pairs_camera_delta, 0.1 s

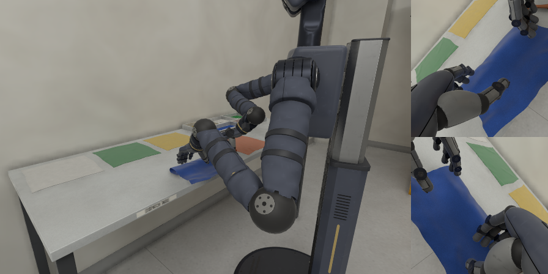R 78 82 986, -10 94 32, -94 -20 29, 26, tips 15 26 125, 21 68 125, 4 67 125, -13 68 122, -28 70 109. L -39 121 861, -4 93 38, 41 36 -84, 51, tips 71 -60 105, 25 -126 112, 4 -125 122, -15 -112 119, -32 -96 105. Base. Camera 1211, 0 -96 -29

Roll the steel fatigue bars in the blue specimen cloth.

R: thumb thumb_x=+0 thumb_y=+0 thumb_z=+0 index index_x=+0 index_y=+0 index_z=+0 ring ring_x=+0 ring_y=+0 ring_z=+0 little little_x=+0 little_y=-1 little_z=+0 | L: position x=+0 y=+0 z=+0 grip=-23 thumb thumb_x=-16 thumb_y=-45 thumb_z=-32 index index_x=+2 index_y=-15 index_z=-13 middle middle_x=+1 middle_y=-27 middle_z=-19 ring ring_x=-3 ring_y=-31 ring_z=-20 little little_x=-7 little_y=-24 little_z=-17
